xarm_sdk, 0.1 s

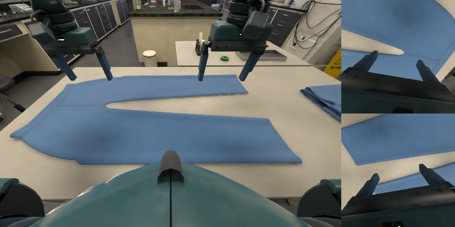R 405 -146 202, 2 0 -100, 1 100 0, 109. L 437 253 184, 2 0 -100, -1 100 0, 107. Base. Head 0 48. Camera 108 0 371, 67 0 -74, 0 -100 0
right.set_servo_cartesian([404.8, -145.9, 201.9, -180.0, 1.3, 179.7])
right.set_gripper_position(845)
left.set_servo_cartesian([436.5, 253.0, 183.8, -180.0, 1.1, -179.2])
left.set_gripper_position(823)
base.move(0.0, 0.0, 0.0)
head.move(0.0, 48.0)

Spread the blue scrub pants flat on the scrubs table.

right.set_servo_cartesian([425.3, -158.9, 194.9, -180.0, 3.8, 179.2])
right.set_gripper_position(784)
left.set_servo_cartesian([450.1, 270.9, 177.7, -180.4, 3.1, -177.7])
left.set_gripper_position(785)
base.move(0.2, 0.0, 0.0)
